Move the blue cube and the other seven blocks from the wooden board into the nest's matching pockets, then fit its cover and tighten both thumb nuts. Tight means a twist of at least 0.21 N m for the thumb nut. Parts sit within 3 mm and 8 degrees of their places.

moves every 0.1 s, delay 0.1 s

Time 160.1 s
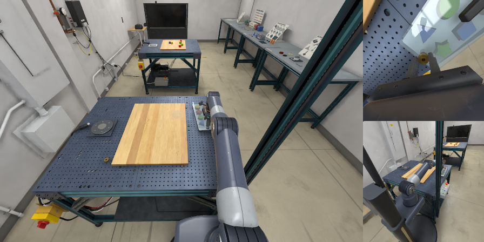C544 R549680429501600500553500585027e543606346 E500543

R500499499500554501500
R500499499500550500500
R500499499500531500500
hold
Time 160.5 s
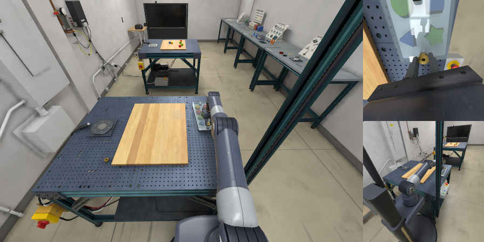C544 R549681429500600500598500521027e543606346 E500543

R500499499500502500500
hold
hold
R500499499500494500515
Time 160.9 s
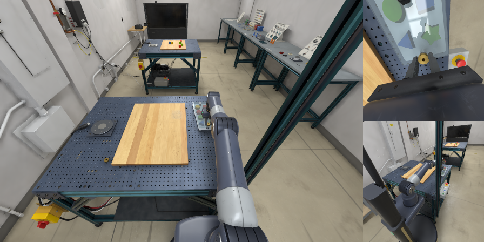C544 R549681429500600500599500511027e543606346 E500543

R500499499500486500509
R500500499500470500500
R500500499500453500500
R500499499500446500500
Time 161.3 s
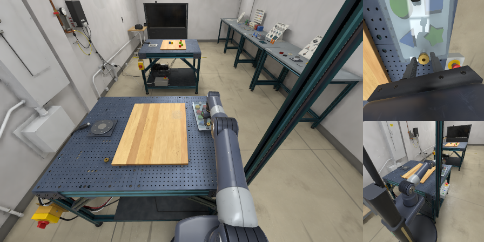C544 R549681429500600500594500535036e543606346 E500543

R501499499500445500500
R501499498500445500500
R501499498500445500500
R500499499501445500500
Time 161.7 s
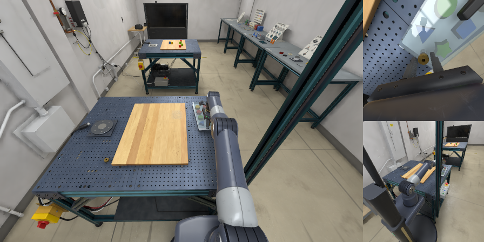C544 R549681429500600500538500592036e543607346 E500543

R500499499500445500500
R500499499500444500500
R500500499500446500500
R500499499500445500500
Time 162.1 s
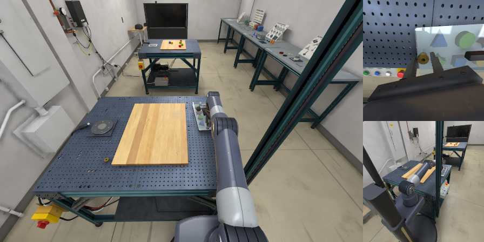C544 R549681429500600500457500590036e543606346 E500543

R500499499500445500500
R501499499500446500500
R501499498500444500500
R500499498500446500500
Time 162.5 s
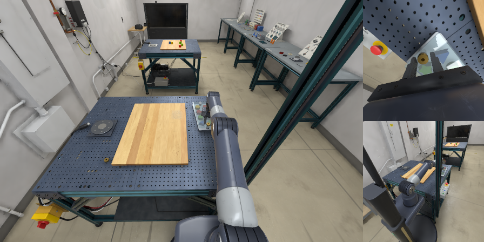C544 R549681429500600500404500529036e543607346 E500543

R500499499500446500500
R500499499500446500500
R500499499500444500500
R500499499501445500500
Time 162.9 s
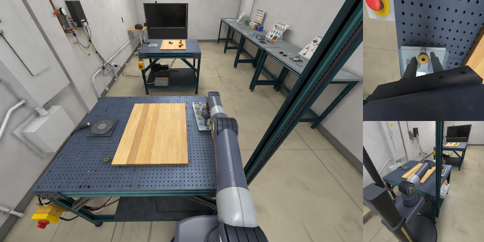C544 R549681429500600500414500449036e543606346 E500543

R501500499501446500500
R501499499500445500500
R500499499500445499500
R500499499500445499500
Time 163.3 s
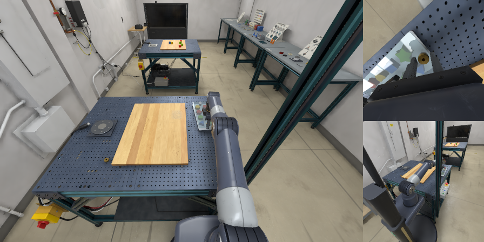C544 R549681429500600500479500402036e543606346 E500543

R500499499500444500500
R501499499500446500500
R501499499500445500500
R500499499500445500500
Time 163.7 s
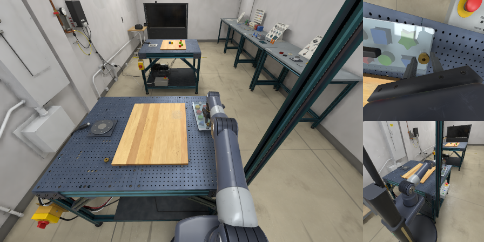C544 R549681429501600500558500419036e543607346 E500543

R500500499500450500483
R500499499
R500499499501503500500
R500499499501529500500
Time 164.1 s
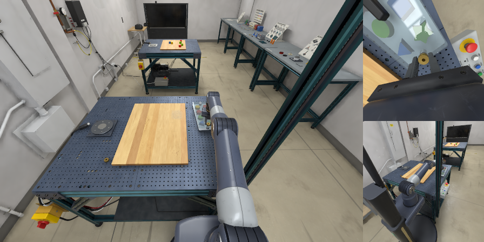C544 R549681429501600500596499471027e543607346 E500543

R500499499500547501500
R500499499500554501500
R500499499500554500490
R500499499500556500500
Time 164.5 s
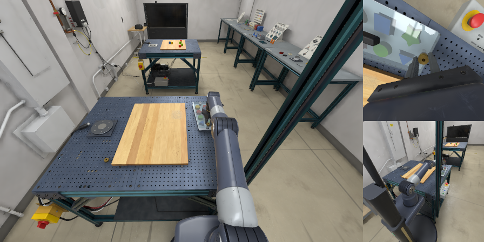C544 R549681429500600500563500423027e543606346 E500543

R499499499500556500500
R499499499500555500500
R499499499501555500500
R499499499501555501500
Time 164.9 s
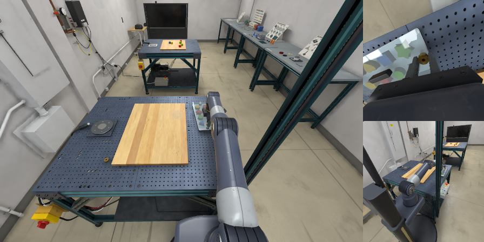C544 R549681429501600500485500401027e543607346 E500543

R500499499500556501500
R500499500500555500500
R500499500500556500500
R500499499500554501500
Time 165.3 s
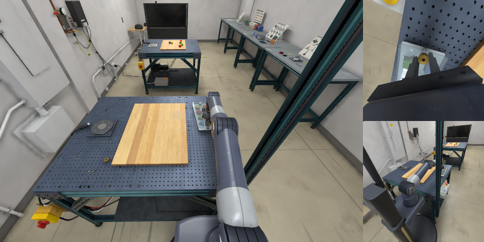C544 R549681429501600500416501445027e543606346 E500543

R500499499501554501500
R500499499501554500500
R500499499500554500500
R500499499500555501500
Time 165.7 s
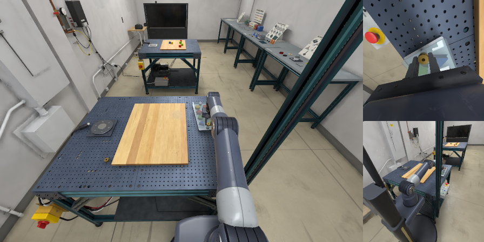C544 R549681429501600501403501524026e543605346 E500543

R500499499500555501500
R500499499500556500500
R500499499500555500500
R500499499500555500500
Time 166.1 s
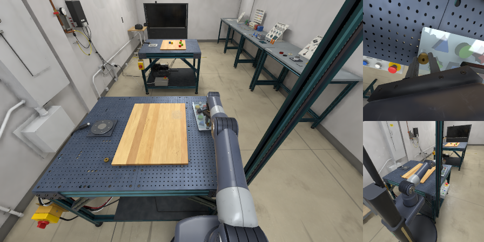C544 R549681429501600500453500588026e543606346 E500543

R500499499500555500500
R500499499501555500500
R500499499501555500500
R500499499500554500500
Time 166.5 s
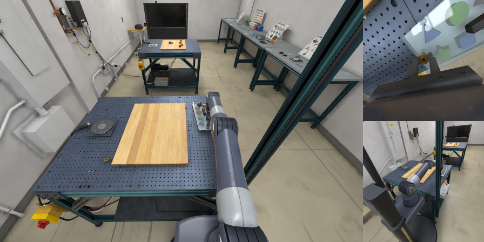C544 R549681429501600500533499594026e543606346 E500543

R500499499500555500500
R500499499500556500500
R500499499500551500500
R500499499501531500500
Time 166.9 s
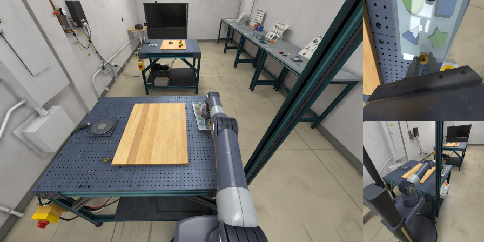C544 R549681429501600500592499538026e543607346 E500543

R500499499501511500500
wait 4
R499499499
hold
hold
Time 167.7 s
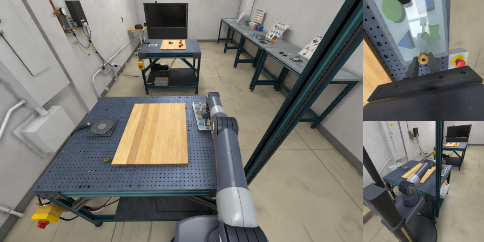C544 R549681429501600501599499512026e543606346 E500543

R499499499500495501515
R499499499500486501510
R500499499500469500500
R501499499500453500500
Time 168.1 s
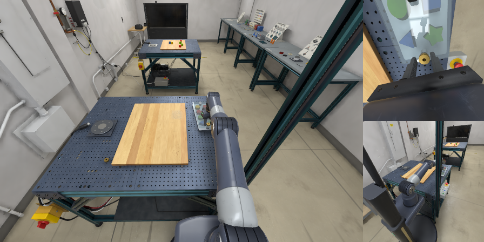C544 R548681429500600500596500527036e543606346 E500543

R501499499500447500500
R501500498500446500500
R500500498500445500500
R500499499500445500500
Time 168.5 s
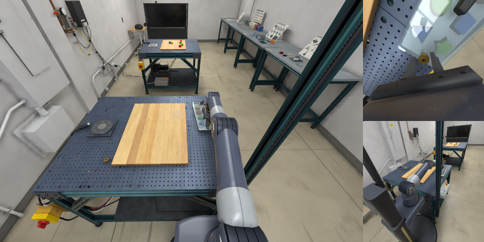C544 R548681429500600500547500588036e543606346 E500543

R500499499501446500500
R500499499500446500500
R501498499500446500500
R500500499500445500500
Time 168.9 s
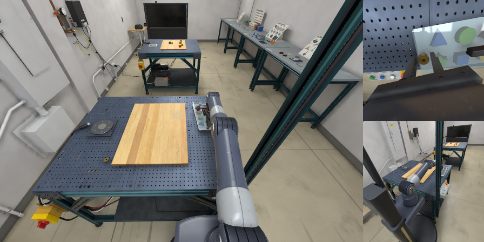C544 R548681429500600500467500595036e543606346 E500543

R500499498500445500500
R500499499500446500500
R501499499500446500500
R501500499500446500500
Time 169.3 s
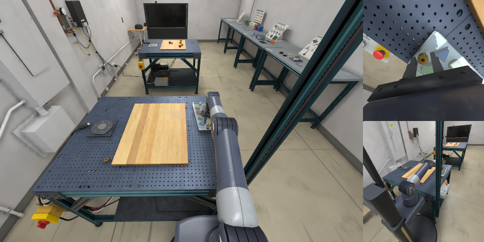C544 R548681429500600500408500540036e543606346 E500543

R500499499500445500500
R500499499500444500500
R500499498501445500500
R500499498501446500500
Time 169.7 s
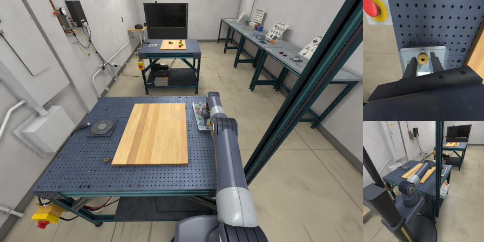C544 R548681429500600500409500458036e543607346 E500543

R501499499500446500500
R501499499500445499500
R500499499500445500500
R499498499500444500500
